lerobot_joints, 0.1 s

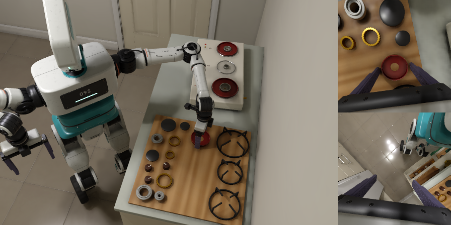R joints -6 131 30 117 -45 88 -141, 330 -292 283, 0 0 -100, 0 100 0, 128. L joints 85 76 -91 100 -92 84 -117, 423 436 32, 0 0 -100, -64 77 0, 108. Torso joints 355. Base. Camera 1138 -163 1452, -52 30 -80, 50 87 0
{"right_j1.pos": -5.8, "right_j2.pos": 130.5, "right_j3.pos": 30.1, "right_j4.pos": 116.5, "right_j5.pos": -44.9, "right_j6.pos": 88.4, "right_j7.pos": -140.8, "right_grip.pos": 100, "left_j1.pos": 84.8, "left_j2.pos": 76.3, "left_j3.pos": -90.9, "left_j4.pos": 99.8, "left_j5.pos": -92.1, "left_j6.pos": 84.5, "left_j7.pos": -116.9, "left_grip.pos": 84, "t1.pos": 355.1, "forward.pos": 0.0, "left.pos": 0.0, "turn_left.pos": 0.0}

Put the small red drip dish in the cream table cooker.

{"right_j1.pos": -5.8, "right_j2.pos": 130.5, "right_j3.pos": 30.1, "right_j4.pos": 116.5, "right_j5.pos": -44.9, "right_j6.pos": 88.4, "right_j7.pos": -140.8, "right_grip.pos": 100, "left_j1.pos": 84.7, "left_j2.pos": 76.3, "left_j3.pos": -90.9, "left_j4.pos": 99.9, "left_j5.pos": -92.1, "left_j6.pos": 84.4, "left_j7.pos": -116.9, "left_grip.pos": 69, "t1.pos": 355.1, "forward.pos": -0.2, "left.pos": 0.0, "turn_left.pos": 0.0}
